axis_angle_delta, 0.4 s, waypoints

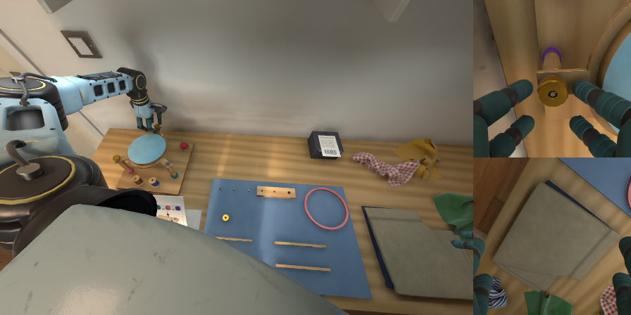R 378 -440 282, 0 0 -100, 50 87 0, 112, tips 19 -66 131, 19 66 131, -19 66 131, -19 -66 131. L 409 607 140, -3 7 -100, -95 -31 1, 33, tips 18 25 131, 19 -24 131, -19 -24 131, -19 24 131. Base. Head 29 57. Camera 114 33 718, 47 26 -84, 48 -88 0

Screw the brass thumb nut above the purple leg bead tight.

right position: 0.0 0.0 0.0; rotation: 0.64 -0.01 0.77 0.1; index: 0.0 0.0 0.0; middle: 0.0 0.0 0.0; ring: 0.0 0.0 0.0
left position: 0.0 0.0 -0.1; rotation: 0.01 -0.62 -0.78 0.1; gripper: 2.3; thumb: 0.0 -0.4 -0.1; index: 0.0 0.8 -0.2; middle: 0.0 0.8 -0.2; ring: 0.0 -0.7 -0.2
base: 0.0 0.0 0.0
head: 0.0 -0.1
